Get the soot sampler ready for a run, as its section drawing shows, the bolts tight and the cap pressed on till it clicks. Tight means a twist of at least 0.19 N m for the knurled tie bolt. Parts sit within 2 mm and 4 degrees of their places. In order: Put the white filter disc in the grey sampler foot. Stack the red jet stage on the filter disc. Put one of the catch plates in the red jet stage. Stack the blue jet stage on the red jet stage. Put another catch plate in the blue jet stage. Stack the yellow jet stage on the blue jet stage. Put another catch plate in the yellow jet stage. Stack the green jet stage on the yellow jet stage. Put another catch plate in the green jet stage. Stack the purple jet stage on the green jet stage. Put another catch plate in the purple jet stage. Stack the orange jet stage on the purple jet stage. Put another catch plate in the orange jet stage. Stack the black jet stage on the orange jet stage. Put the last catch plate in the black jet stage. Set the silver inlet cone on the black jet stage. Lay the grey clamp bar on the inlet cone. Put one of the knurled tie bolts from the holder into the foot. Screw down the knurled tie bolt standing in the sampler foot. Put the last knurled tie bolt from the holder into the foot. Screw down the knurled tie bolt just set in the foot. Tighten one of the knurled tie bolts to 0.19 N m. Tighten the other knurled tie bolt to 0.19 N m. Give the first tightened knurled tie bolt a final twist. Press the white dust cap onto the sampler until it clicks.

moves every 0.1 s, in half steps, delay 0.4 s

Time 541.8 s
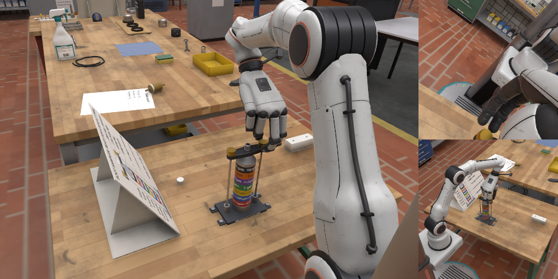C533 R542619438499600500538500407032t521540676i534593678m509593678r486557585l470555577e545532366

Rr500500502l500500503
R501498497500498500500r500500502
R502498499500492500500l501500503
R502496499500482500500
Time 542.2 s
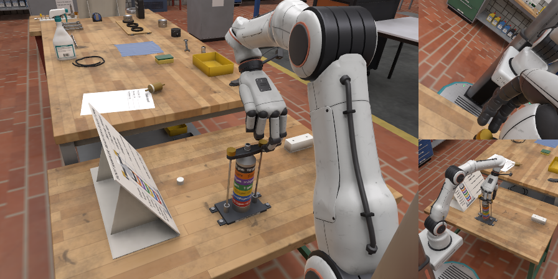C533 R542619438499600500538500407031t521540676i534592678m509593678r486557592l469555581e545532366

R501490497500472500500
R499484498500466500500
R497478499500464500500
R499476498502462499500
R499474498502462499500
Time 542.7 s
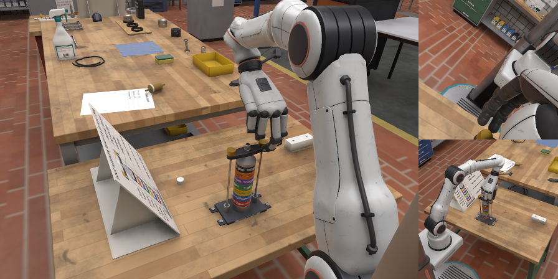C533 R542619438499600500544500410031t521540676i534592678m509593678r486557594l470555584e544532366

R501474497499462498500
R499476498499462498500
R499480498500462500500
R499486498502464499500
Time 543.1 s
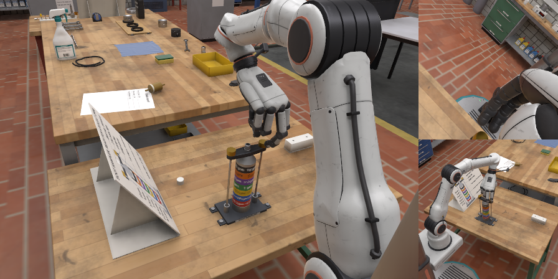C533 R542615438499600500567501425031t521540676i534592678m509593678r486557594l470555585e543529360

R498492496502464499500
R497494495500464500500
R494496494500464500500
R493498495502462499500
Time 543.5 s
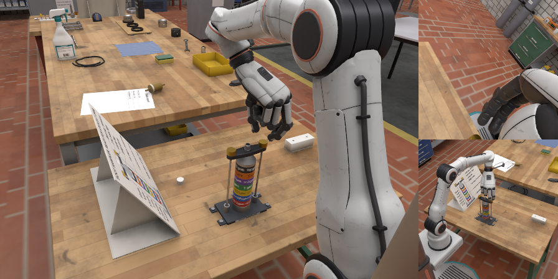C533 R541610438499600499585500448031t521540676i534592678m509593678r486557594l470555585e543525354

R493498495502462499500
R492498493500464500500
R492498493500464500500
R491498491503464501500
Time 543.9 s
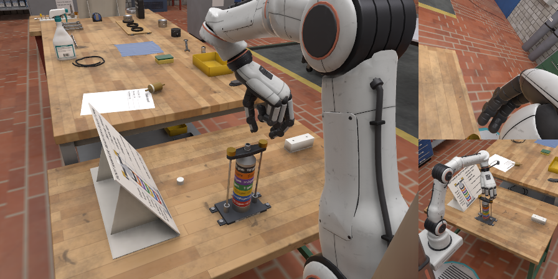C533 R539610437499600499596500473031t521540676i534592678m509593678r486557594l470555585e544522346

R488496491503462501500
R488496491500462500500
R486498492500462500500
R486498492501464502500
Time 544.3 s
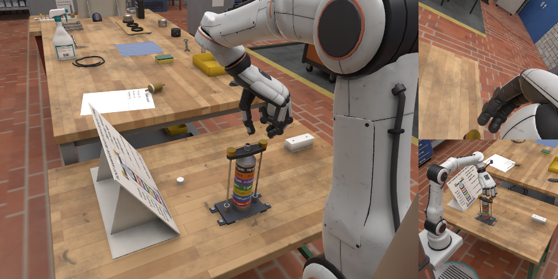C533 R537610436500600499600500502031t521540676i534592678m509593678r486557594l470555585e545519339

R488498491501464502500
R485498490501462502500
R485498490503462501500
R485498490503464501500
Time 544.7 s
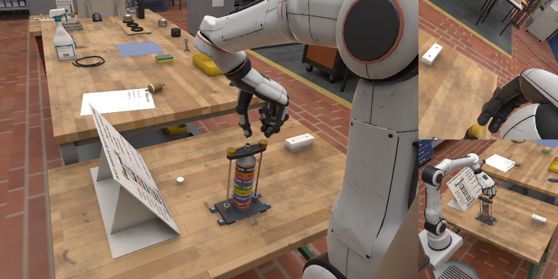C533 R534610434500600499595500531031t521540676i534592678m509593678r486557594l470555585e549517330

R484498488500464500500
R484498488500464500500
R485498490501462502500
R485498490501462502500
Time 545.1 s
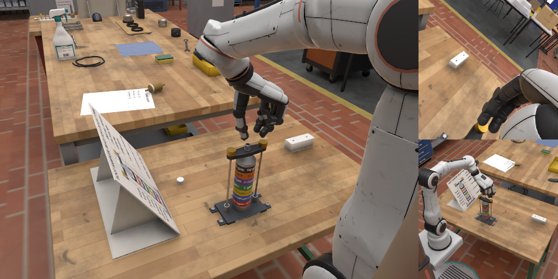C533 R530610432500600499583500556031t521540676i534592678m509593678r486557594l470555585e553516321

R485498490501464502500
R485498490501462502500
R485498490501462502500
R485498490501462502500
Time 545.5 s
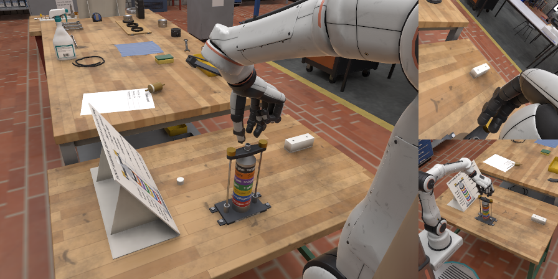C533 R526610429501600499564500577031t521540676i534592678m509593678r486557594l470555585e557516314

R488498491501464502500
R489498492501464502500
R489498492499464503500
R489498492499462503500
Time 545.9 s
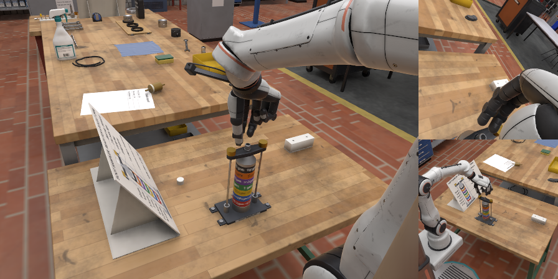C533 R523610427501600500539500592031t521540676i534592678m509593678r486557594l470555585e560516307

R491498491501462502500
R492498493501464502500
R493498495499464503500
R494498497498464501500
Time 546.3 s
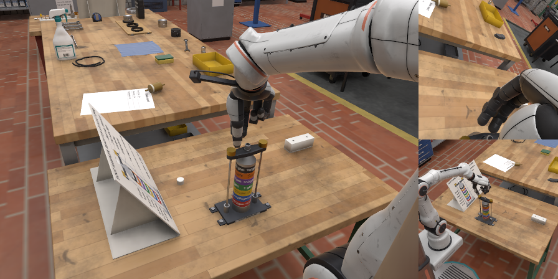C533 R520610425501600500512500599031t521540676i534592678m509593678r486557594l470555585e562517301

R494498497501462502500
R495500496499462503500
R498500496499464503500
R499500498499464503500
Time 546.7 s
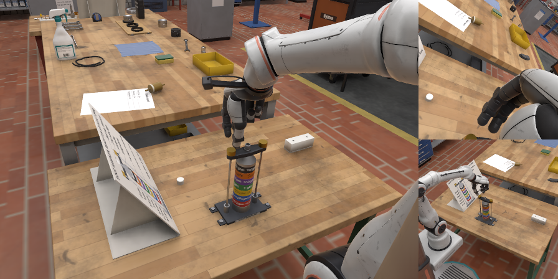C533 R518609423501600500483500599031t521540676i534592678m509593678r486557594l470555585e561518298

R499500498499462503500
R501504497498462501500
R502508499498464501500
R502512499499464503500
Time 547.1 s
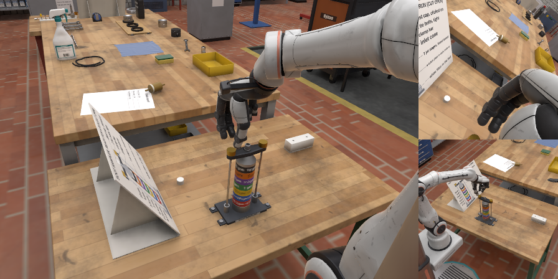C533 R517609422501600500456500590031t521540676i534592678m509593678r486557594l470555585e559517299

R503516501499464503500
R502520499498462501500
R502520499498462501500
R502520499498462501500
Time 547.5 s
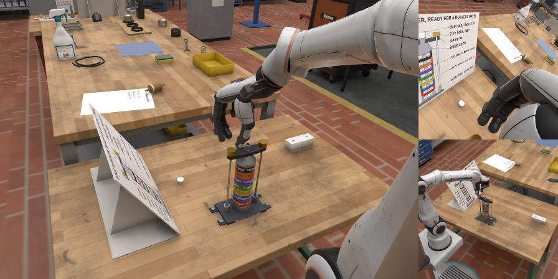C533 R517610422501600501432500574031t521540676i534592678m509593678r486557594l470555585e557516304

R503518501498464501500
R503514501498464501500
R503510501498464501500
R502506499497470499500
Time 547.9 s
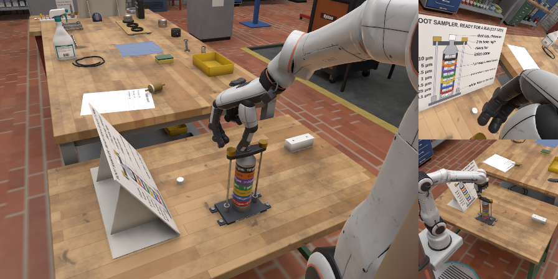C533 R518614422501600501414500552031t521540676i534592678m509593678r486557594l470555585e556516313

R502504499497480499500
hold
R502500499500498500500
hold
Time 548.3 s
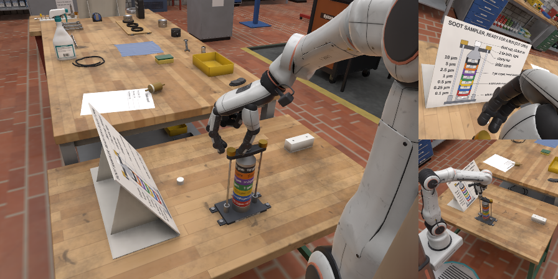C533 R519618422500600501403500526031t521540676i534592678m509593678r486557594l470555585e555516324

hold
Rt500502500i500497500m500496500
Rt500504500i500496500m500495500
Ri500496500m500495499
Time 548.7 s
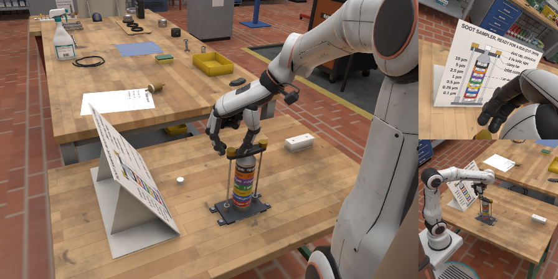C533 R519618422500600501401500517031t521540676i534592678m509593678r486557594l470555585e555516327

Rt500504500i500496500m500494499
Rt500503500i500496500m500499499
Rt500503500i500496500
Rt500503500i500495500m500501500
Rt500499500i500495500
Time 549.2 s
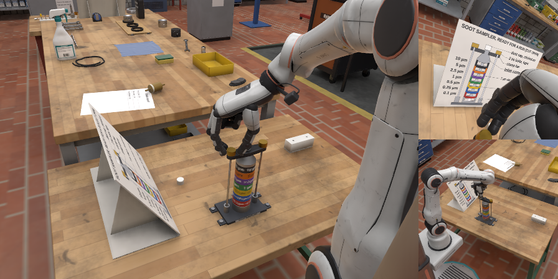C533 R519618422500600500401500517024t521543676i534589678m509589678r486557594l470555585e555516327

Ri500495500
Rt500503499i499499499m500498499
Rt501509498i499497498m500496498r500500496l500501497
Rl501500496
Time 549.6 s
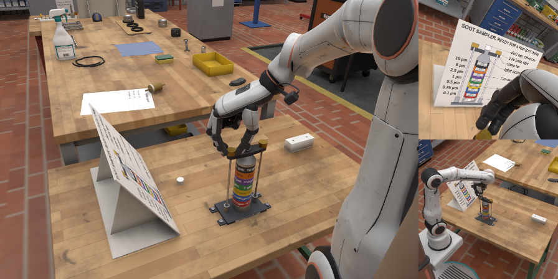C533 R519618422500600500401500517019t522546676i534584678m509589678r486557594l470555585e555516327

Rt501509498i499496499m500496499r500500496l501501496
Rr500500496l501501496
Rt500508498i499495499m500495499r500500496
R500498500500506500500m500495498r500501496l500501497
R500498500500514500500t500509498r500501496l500501497
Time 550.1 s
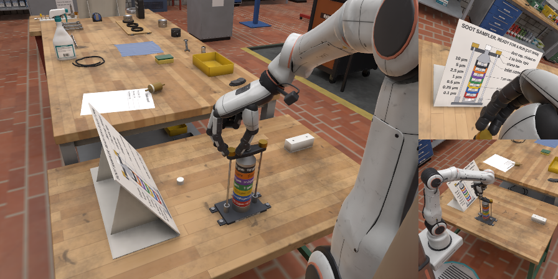C533 R519618422500600500401500517016t522548676i534582678m509588677r486557591l470556582e555516327

R499498498500522500500
R499498498500532500500r500501496l500501497
R500498500501538502500t501510497r499501496l500501497
R502498499503538501500t502512497i499495498m500494498
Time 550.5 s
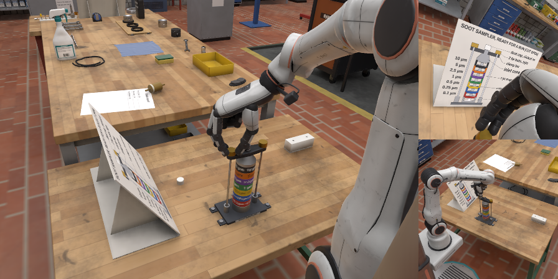C533 R519618422500600500402500519016t522548676i534582678m509588678r486557586l470557578e555516327

R500498500502538499500t502513496r499502498l500501498
R500498500502538499500t502513496i498494498m499493497
R500498500502538499500r500502499
R500498500503538501500
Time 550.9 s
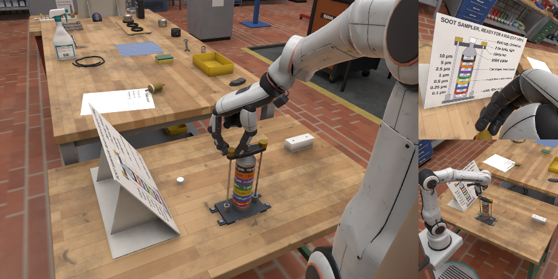C533 R518618422500600499408500540016t521547676i534581678m509588678r486559582l470558574e555516320

R500498500503538501500
R500498500502538499500
R500498500502538499500
R500498500502538499500
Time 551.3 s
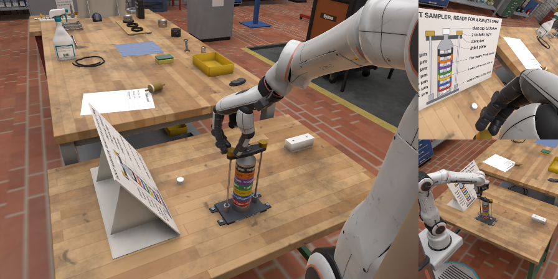C533 R518618422500600499424501564015t522548676i533582678m509588678r486560580l469559572e556516311

R500498500500538500500
R502498499500536500500
R502498499502536499500
R502498499501536497500
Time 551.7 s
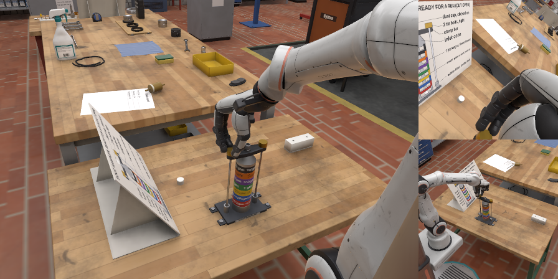C533 R517618422500600500445500584015t522548676i533582678m508588677r486561580l469559572e558516304

R502498499499536498500
R502498499500536500500
R502498499500538500500
R502498499499540498500t500512496
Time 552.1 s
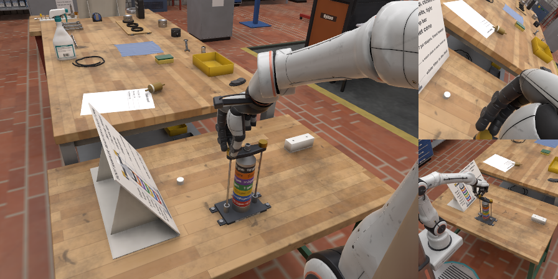C533 R516618422500600500470500596015t522549676i533582678m508588678r486561580l469559572e560517301

R503498501499540498500
R503500501501540497500
R504500500501540497500
R504498500500538500500
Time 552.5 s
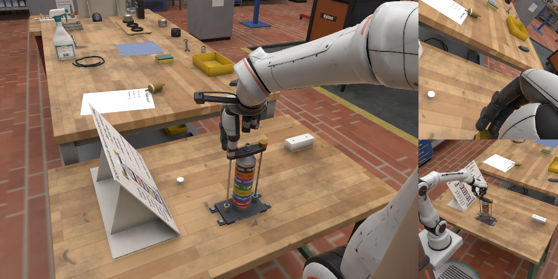C533 R516618422500600500498500600014t522549676i533582678m508588678r486561580l469559572e561517302

R504500500498538501500
R504500500499540498500
R503500501499538498500
R504500500497538499500
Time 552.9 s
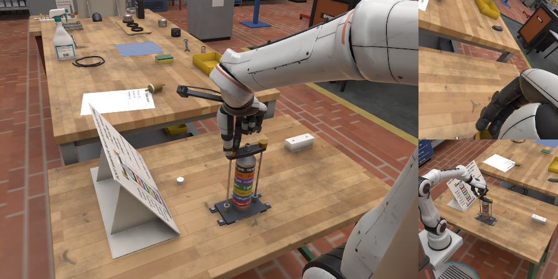C533 R515618423500600500527500596014t522549676i533582678m508588678r486561580l469559572e561516307

R504500500497538499500
R504500498499538498500
R504500498499538498500
R504500498497540499500t499512497
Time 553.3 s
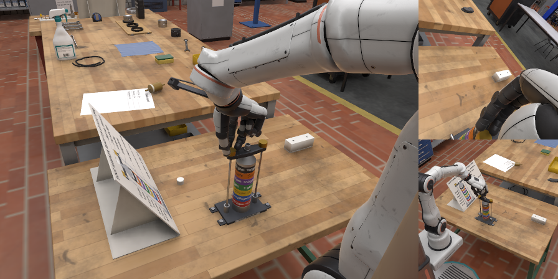C533 R515618424500600501554499584014t522549676i533582678m508588677r486561580l469559572e557516313

R504500498497538499500
R504500498498538501500
R505500497498538501500
R505502497497538499500
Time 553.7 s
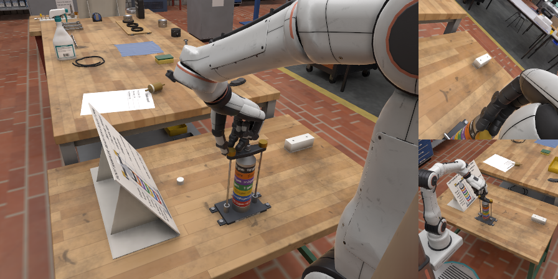C533 R515618425500600501576499565014t522549676i533582678m508587677r486561580l469559572e552516321

R505502497497540499500
R505502497497538499500
R505502497498538501500
R505502497498538501500
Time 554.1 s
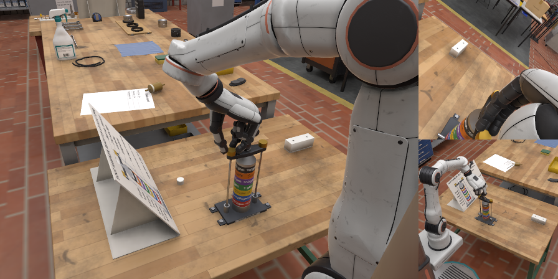C533 R516618425500600501591500541014t521549676i533582678m508587677r486561580l469559572e546517328

R505502497498540501500
R503502496497538499500
R503502496497538499500
R504502495498538501500
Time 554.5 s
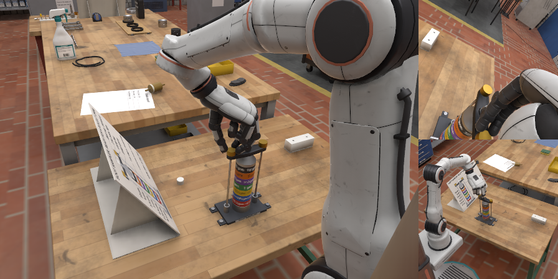C533 R516618426500600500599500513014t521549676i533581678m508587677r486561580l469559572e541519336

R504502495498540501500
R503502496498538501500
R503502496498538501500
R503502496498538501500
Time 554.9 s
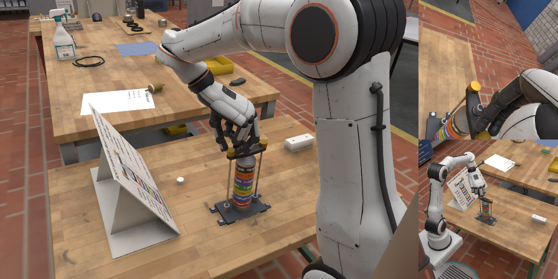C533 R517618427500600500599500483014t521549676i533581678m508587677r486561580l469559572e538522343

R503502496498538501500t500513496i500496498m500496499
R503502496498540501500
R503502496499540503500
R504502495499538503500t500509497i499498500m500497499
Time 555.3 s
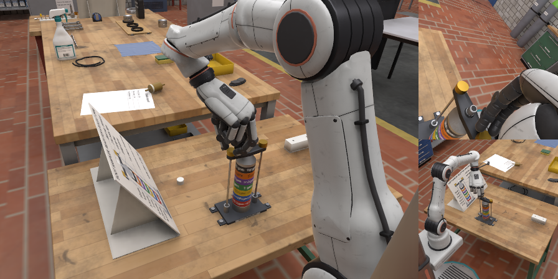C533 R517618427500600501589500455013t521548676i533581678m508586677r486561580l469559572e536525349

R503502496499536503500t500504499i500501501m500499500r500500501l501499502
R503502496498528501500r500499504l501498504
R503502496498520501500
Rt501505499r500499504l501499504
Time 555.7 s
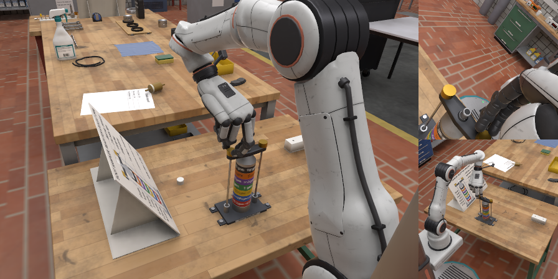C533 R518618427501600500572500431013t520549676i534580677m508587677r486561580l469559572e535527355

R501502497499502503500r500499503
hold
hold
Rt501503499m500499500
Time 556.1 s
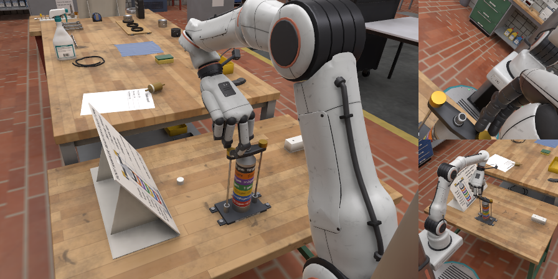C533 R519618427501600500556500417015t519548676i534581678m508587677r486560583l469558575e536529358

Rt500501500m500499500
Rt500499500i500501500m500501500
Rt500498500i500502500m500502500
Rt500498500i500503500m500503500
R501502497t500497500i500503500m500503500
Rt501494500i500509500m500506500r500500502l500499502
Ri500511500m500504500r500500503
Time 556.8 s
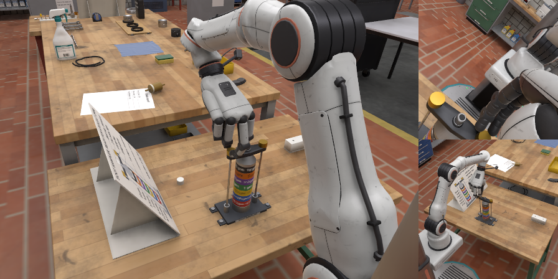C533 R519618427500600500555500416016t520547676i534581678m508587678r486559586l470557578e536529358

Rt501497500i500507500m500501500l500499502
Rr500500503l500500502
Rt501500500m501499500r500500503l500500502
Rl500500502
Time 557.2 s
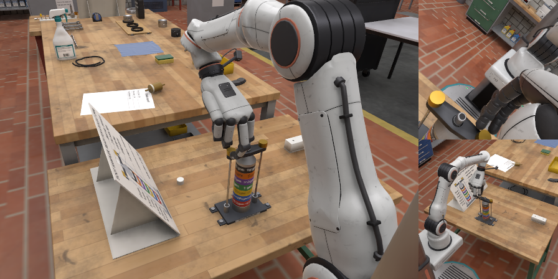C533 R519618426500600500555500416024t520543676i534586678m508591678r486559587l470557578e536529359

Rr500499502l500500502
Rr500499502l501500502
Rl501500502
hold
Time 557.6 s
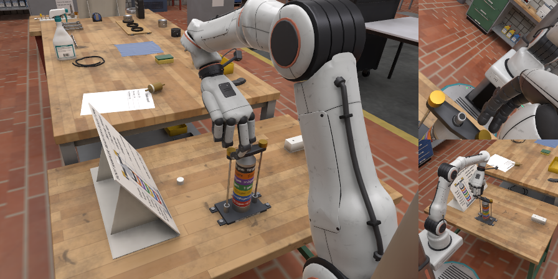C533 R518618426500600500555500416031t521540676i534593678m508593678r486558590l469556581e536529358

R502500499500502500500l500499501
R502504499500504500500r500500501
R502506499500506500500
hold
R501500497
hold
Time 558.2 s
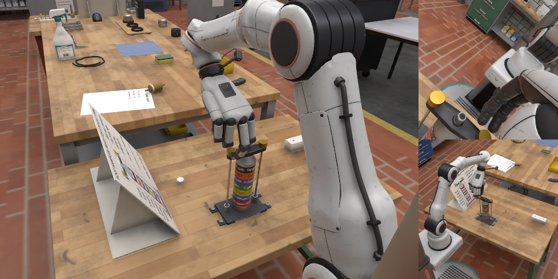C533 R519618426500600500554500416031t521540676i534593678m509593678r486557593l470556584e536529359

hold
Rt500501500
Rt500504500i500496500m500496500
hold
Rt500504500i500496500m500496500
Rt500504500i500496500m500496500
Ri500496500m500496500
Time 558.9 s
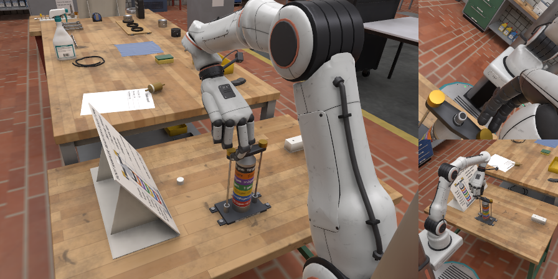C533 R518619426500600500552500415031t521540676i534593678m509592678r486557594l470555585e536529359

Rt500504500i500496500m499500500
Rt500499500i500495500m500501500
Ri500495500
Rt500502500i499500500m500499500
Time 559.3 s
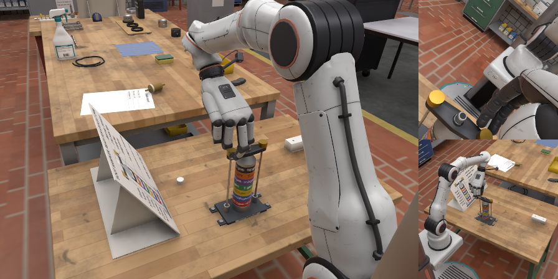C533 R518619426500600500552500415021t521545676i534587678m509588678r486557594l470555585e536529359

Rt501514497i498495498m499493498r500500497l500501498
R502500499t502524493i498490496m499489496r500500496l501501496
Rt503529490i498486495m499487494r500500496
Rt502526491i498487495m500489495r500500496l501501496
R504500498501504502500t502527490i497486495m500489495r500500496l501501496
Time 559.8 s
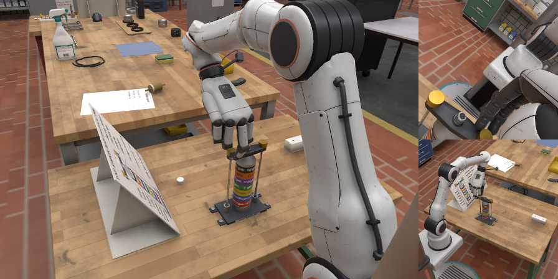C533 R519619426500600500552500415020t521545677i534584678m509588678r486557594l470555585e536529359

R504498498501510502500t501527490r500500496
R504498498500516500500r500501496l500501497
R503498496500520500500r499501496l500500497
R503498496500524500500
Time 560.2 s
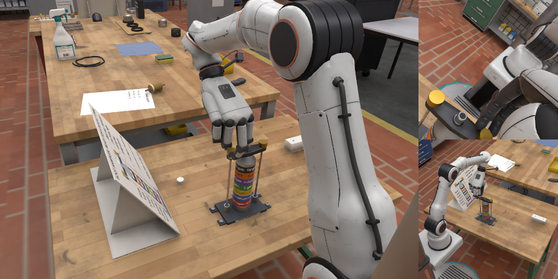C533 R518619426500600499552499415015t522548676i534584678m508586677r486557589l470556580e536529359

R503498496501526502500i498488495r499501496l500501497
R503498496501526502500
R503498496500526500500
R503498496500526500500m499488495r500502498l500501499
